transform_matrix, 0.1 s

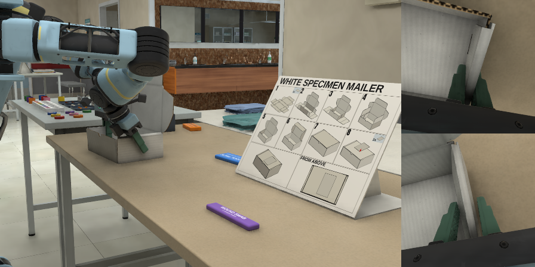R 483 -88 41, 53 0 -85, 0 -100 0, 28. L 469 143 37, 1 0 -100, 0 100 0, 9. Base. Camera -138 -1355 331, 54 82 -17, 83 -55 0
right matrix: 0.849 0.001 0.529 0.483 0.003 -1.000 -0.002 -0.088 0.529 0.003 -0.849 0.041; gripper: 0.028
left matrix: -1.000 -0.003 0.007 0.469 -0.003 1.000 -0.003 0.143 -0.007 -0.003 -1.000 0.037; gripper: 0.009
base: 0.000 0.000 0.000

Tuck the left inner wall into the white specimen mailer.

right matrix: 0.849 0.001 0.528 0.483 0.000 -1.000 0.001 -0.091 0.528 -0.001 -0.849 0.039; gripper: 0.026
left matrix: -1.000 0.002 0.006 0.469 0.002 1.000 -0.003 0.143 -0.006 -0.003 -1.000 0.037; gripper: 0.007
